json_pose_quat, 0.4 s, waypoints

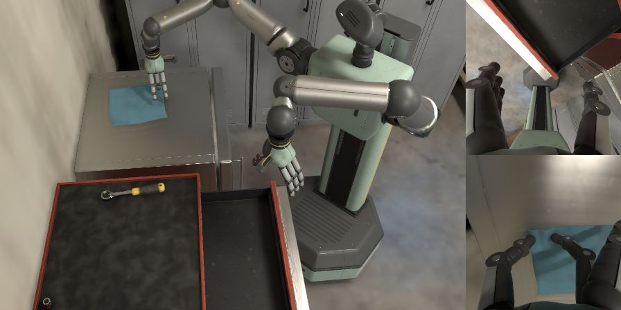R 314 -744 18, 2 1 -100, 59 81 2, 24, tips 0 -22 144, 23 103 129, 0 19 146, -23 103 129. L 525 17 244, 0 0 -100, 0 -100 0, 126, tips 0 76 145, 23 -74 147, 0 -74 147, -23 -74 147. Camera 1232 466 1339, -48 -42 -77, -65 76 -1
{"right": {"position": [0.314, -0.744, 0.018], "rotation": [0.007, 0.311, 0.950, 0.009], "gripper": 0.024, "thumb": [0.000, -0.022, 0.144], "index": [0.023, 0.103, 0.129], "middle": [0.000, 0.019, 0.146], "ring": [-0.023, 0.103, 0.129]}, "left": {"position": [0.525, 0.017, 0.244], "rotation": [0.001, -1.000, 0.000, 0.001], "gripper": 0.126, "thumb": [0.000, 0.076, 0.145], "index": [0.023, -0.074, 0.147], "middle": [0.000, -0.074, 0.147], "ring": [-0.023, -0.074, 0.147]}}

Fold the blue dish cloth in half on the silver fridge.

{"right": {"position": [0.319, -0.740, 0.014], "rotation": [0.008, 0.309, 0.951, 0.013], "gripper": 0.014, "thumb": [0.000, -0.018, 0.144], "middle": [0.000, 0.013, 0.146]}, "left": {"position": [0.525, 0.016, 0.244]}}
